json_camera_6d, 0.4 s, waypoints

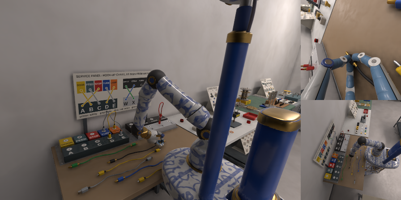R 74 284 1093, 60 45 66, -52 85 -11, 8, tips 0 -9 146, 13 4 146, -13 5 146. Base. Camera 611, 6 -95 -30
{"arm": {"position": [0.074, 0.284, 1.093], "rotation": [0.604, 0.276, -0.747, -0.520, 0.848, -0.107], "gripper": 0.008, "thumb": [0.000, -0.009, 0.146], "index": [0.013, 0.004, 0.146], "middle": [-0.013, 0.005, 0.146]}, "base": [0.000, 0.000, 0.000]}

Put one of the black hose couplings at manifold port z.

{"arm": {"position": [0.085, 0.254, 1.088], "rotation": [0.592, 0.322, -0.739, -0.605, 0.783, -0.143], "gripper": 0.000, "thumb": [0.000, 0.001, 0.140], "index": [-0.003, -0.002, 0.138], "middle": [0.004, -0.002, 0.137]}, "base": [0.000, 0.000, 0.000]}
